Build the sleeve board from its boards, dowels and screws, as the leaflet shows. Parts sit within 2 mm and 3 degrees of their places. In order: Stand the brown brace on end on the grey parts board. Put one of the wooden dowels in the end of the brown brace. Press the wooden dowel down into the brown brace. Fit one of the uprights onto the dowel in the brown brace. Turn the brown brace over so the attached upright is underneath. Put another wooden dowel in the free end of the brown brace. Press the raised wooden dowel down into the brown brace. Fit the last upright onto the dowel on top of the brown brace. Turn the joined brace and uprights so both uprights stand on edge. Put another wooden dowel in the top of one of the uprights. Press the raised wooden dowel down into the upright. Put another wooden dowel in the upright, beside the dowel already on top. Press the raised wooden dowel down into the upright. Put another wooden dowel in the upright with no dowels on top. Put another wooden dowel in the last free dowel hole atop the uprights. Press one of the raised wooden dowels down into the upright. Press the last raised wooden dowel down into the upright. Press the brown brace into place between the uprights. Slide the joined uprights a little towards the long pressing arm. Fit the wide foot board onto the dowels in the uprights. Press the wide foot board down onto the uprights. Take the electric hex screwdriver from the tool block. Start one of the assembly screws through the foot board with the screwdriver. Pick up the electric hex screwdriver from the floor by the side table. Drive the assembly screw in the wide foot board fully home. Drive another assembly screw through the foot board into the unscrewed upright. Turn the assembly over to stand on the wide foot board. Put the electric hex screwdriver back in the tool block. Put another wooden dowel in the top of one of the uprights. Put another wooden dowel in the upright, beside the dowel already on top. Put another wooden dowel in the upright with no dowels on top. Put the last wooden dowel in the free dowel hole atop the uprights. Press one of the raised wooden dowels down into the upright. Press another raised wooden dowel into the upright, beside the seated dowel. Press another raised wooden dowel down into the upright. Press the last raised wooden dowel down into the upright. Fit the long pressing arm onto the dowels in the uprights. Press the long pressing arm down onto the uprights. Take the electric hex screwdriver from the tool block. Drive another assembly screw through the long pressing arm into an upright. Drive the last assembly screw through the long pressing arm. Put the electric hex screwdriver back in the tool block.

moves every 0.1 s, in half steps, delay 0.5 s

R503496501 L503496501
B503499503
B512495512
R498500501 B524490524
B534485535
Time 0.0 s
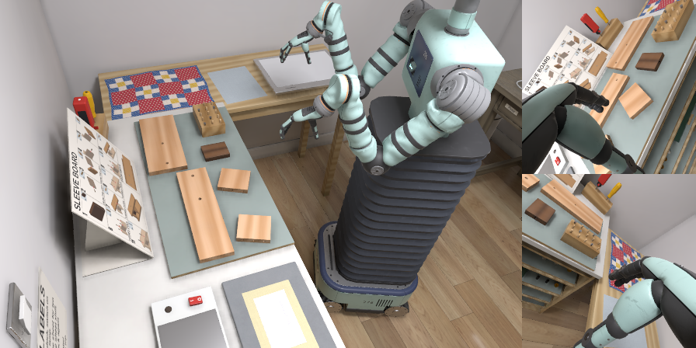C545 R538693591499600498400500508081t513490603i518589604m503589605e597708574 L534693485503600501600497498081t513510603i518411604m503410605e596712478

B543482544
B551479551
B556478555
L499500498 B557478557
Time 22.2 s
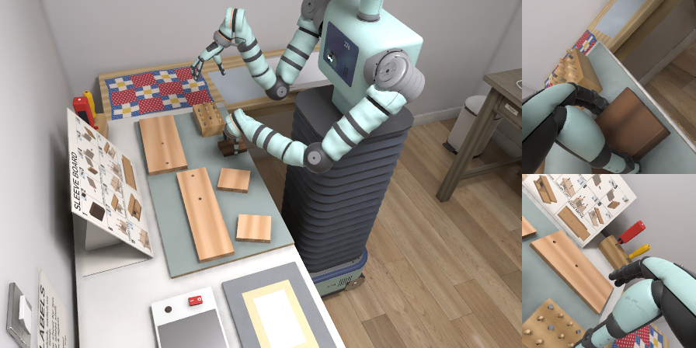C545 R460693560500600498405500468081t513490603i518589604m503589605e521708568 L483747533503600498544497410065t513502605i518425606m504424605e549703469

R504502500t500511501i500488501m500488500 L494466494498500504500
R505504501t500513500i500488500m500488500e498510529 L491456493495500507500
R505508501t500511500i500489500m500488500 L494462494492498514500
R505510501t500511500i500489500m500488500e499514538 L498474497488496519500
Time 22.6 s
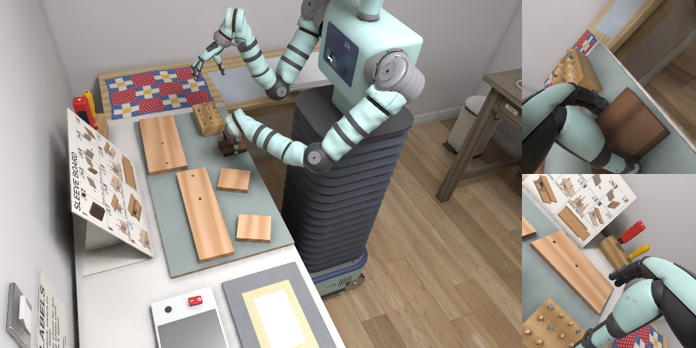C545 R460693560500600498405500468081t513490603i518589604m503589605e521708568 L483747533503600498544497410065t513502605i518425606m504424605e549702469

R505510501t500513500i500489500m500488500 L502482496485494522500
R507512500t500512500i500489500m500488500e498512540 L504484495485494522500
R507512500t500510500i500488500m500488500 L504484495485496522500
R506512503t500509500i500494500m500495500e500510544 L502486496484496524500
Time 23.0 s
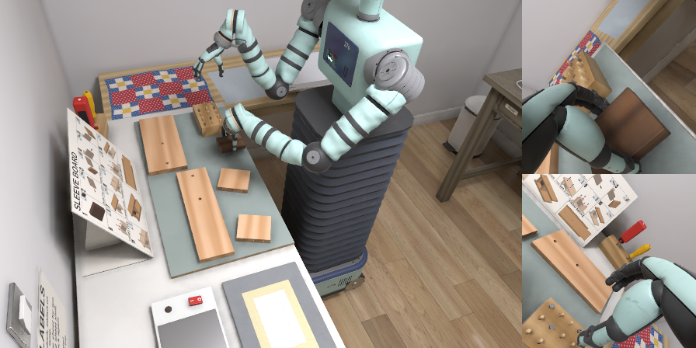C545 R461694560500600498405500468059t513503605i518574606m503576605e521711573 L481740531498600495544496410065t513502605i518425606m504424605e548700466

R505510501t500503500i500495500m500495500e499506545 L501486495484496524500
R505512501t500504500m500498500 L501486495485496522500
R505512501t501509498i500491498m500495499e501504537 L502486496485496522500
R506510499t500502500i500499500m500499500e497504539 L504486495485496522500
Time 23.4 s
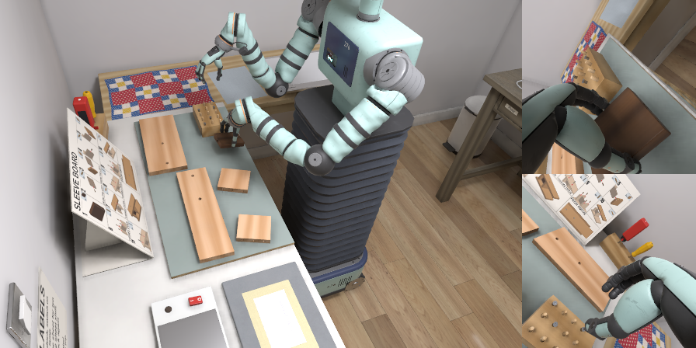C545 R462698560500600498405500468032t513517605i518561606m503561605e522713582 L480736530482597484548494413065t513502605i518425606m504424605e550702465

R507510500i500501500e500502535 L504488495485494522500
R507512500e501502534 L502490496485494522500
R505512501e501500534 L503492498484496524500
R505512501e502500531 L503496498484496524500
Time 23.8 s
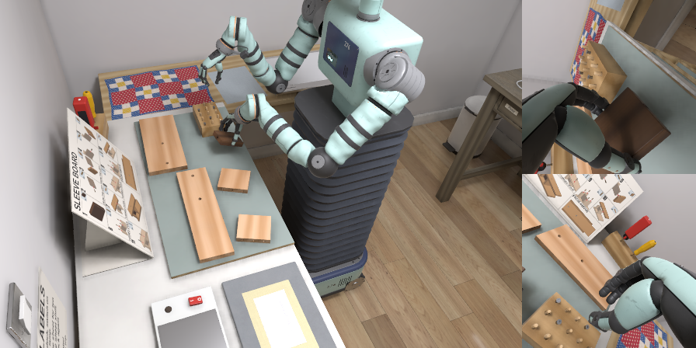C545 R462701561500600498405500468017t513524605i518553605m503554605e522715590 L480734529465589470553493415065t513502605i518425606m504424605e553704465

R507510500 L505498501485496522500
R507510500 L505500501485494522500
R507512500500502500500 L505502501484494524500
R507512500 L505504501484496524500
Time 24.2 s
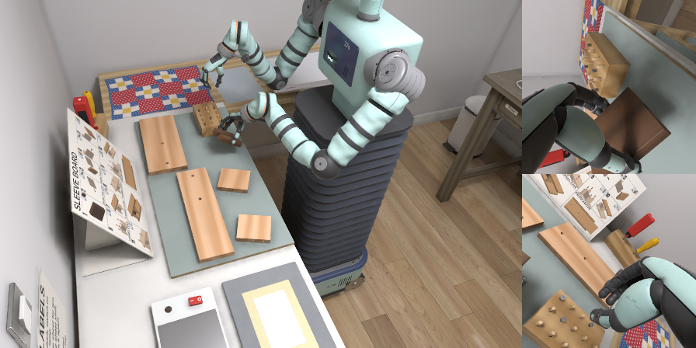C545 R463704560500600498405500468017t513525605i518554605m503554605e522715598 L479732528453579461557493418065t513502605i518425606m504424605e556707466

R506512499 L505504501485496522500
R505512501 L505504501485496522500
R505512501 L505502501485496522500
R507510500 L505504501485496522500
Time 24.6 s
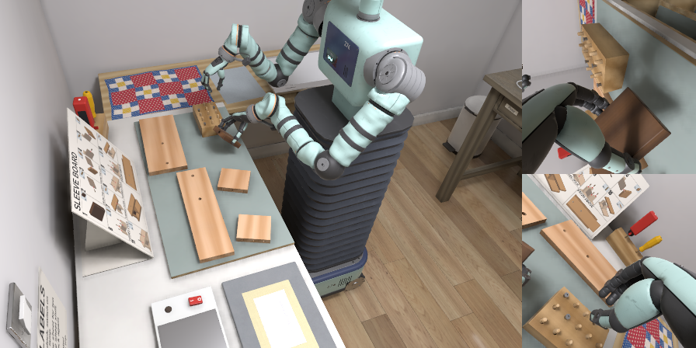C545 R464708561500600498405500468017t513525605i518554605m503554605e524716602 L479733527441562448562494422065t513502605i518425606m504424605e559710469

R507510500 L505504501485496522500
R507512500 L504504500484494524500
R506512499 L504504500484494524500
R507510500 L505502501485496522500
